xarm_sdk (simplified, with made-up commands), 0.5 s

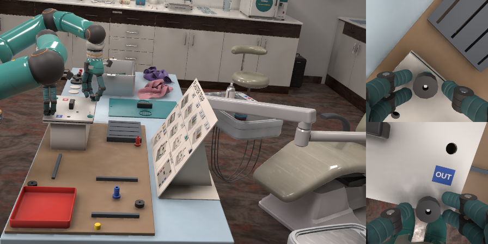R 332 51 154, 0 0 -100, 29 -96 0, 33, tips 0 -25 145, 12 25 147, -12 25 147. L 473 217 153, -1 0 -100, 64 -76 -1, 33, tips 0 25 145, 12 -25 147, -12 -25 147. Base. Camera 571 -1431 720, 14 92 -37, 99 -11 10
right.set_servo_cartesian([331.6, 51.3, 154.0, -179.9, -0.1, 17.2])
right.set_gripper_position(223)
right.move_thumb(0.0, -25.4, 145.4)
right.move_index(11.5, 24.6, 146.5)
right.move_middle(-11.5, 24.9, 146.9)
left.set_servo_cartesian([472.7, 217.2, 153.5, -179.6, 0.3, 40.1])
left.set_gripper_position(221)
left.move_thumb(0.0, 25.3, 145.0)
left.move_index(11.5, -24.7, 146.9)
left.move_middle(-11.5, -24.6, 146.6)
base.move(0.0, 0.0, 0.0)

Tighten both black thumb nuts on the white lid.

right.set_servo_cartesian([330.2, 50.2, 153.8, -179.8, -0.1, 81.7])
right.set_gripper_position(225)
right.move_thumb(0.0, -25.7, 145.3)
right.move_index(11.5, 25.1, 146.5)
right.move_middle(-11.5, 25.8, 146.9)
left.set_servo_cartesian([473.3, 219.2, 153.8, -179.4, 0.0, 98.1])
left.set_gripper_position(223)
left.move_thumb(0.0, 25.2, 144.9)
left.move_index(11.5, -25.3, 146.7)
left.move_middle(-11.5, -24.4, 146.6)
